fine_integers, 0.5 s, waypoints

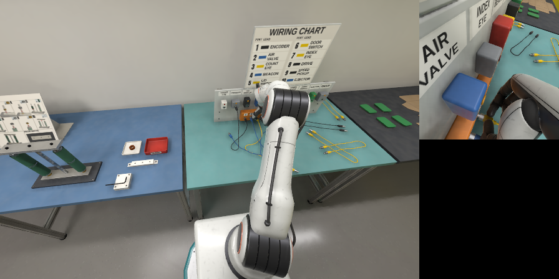R 764 -286 889, 31 28 -91, -3 -95 -30, 0, tips 24 51 155, 26 79 157, 9 64 88, -14 61 79, -31 59 72. Base. Head -8 49. Camera 19 145 1594, 65 -9 -75, -14 -99 0
76379,-28565,88924,-28067,1162,-4460,0,2354,5141,15463,2573,7927,15679,932,6448,8845,-1426,6128,7916,-3146,5925,7228,0,0,0,-1355,8489

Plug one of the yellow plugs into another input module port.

77148,-28492,89027,-28079,1143,-4488,0,2821,6932,14567,2923,6137,14606,933,6452,8836,-1443,6162,7857,-3076,5906,7283,18,-5,1,-1330,8487
